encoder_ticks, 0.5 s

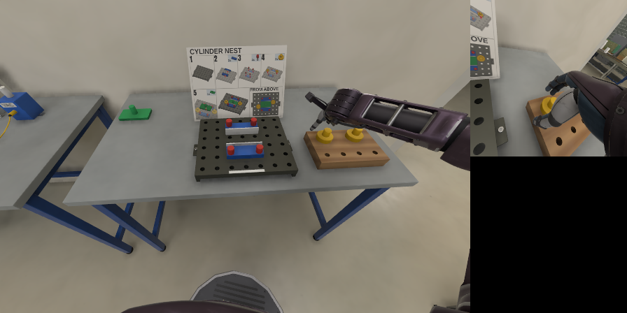R joints 99 39 -108 90 -130 62 -75, 650 -172 138, 27 20 -94, 82 -55 12, 54, tips 13 6 105, 20 73 105, 5 73 105, -8 34 55, -18 34 49. Torso joints 650. Base. Camera 127 13 517, 63 13 -76, 20 -98 0
3173,2494,821,3069,565,2749,1198,54,13,6,105,20,73,105,5,73,105,-8,34,55,-18,34,49,650,0,0,2048

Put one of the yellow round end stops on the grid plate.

3146,2501,824,2935,584,2692,1147,54,13,6,105,20,73,106,5,73,105,-8,34,55,-18,34,49,650,0,0,2048
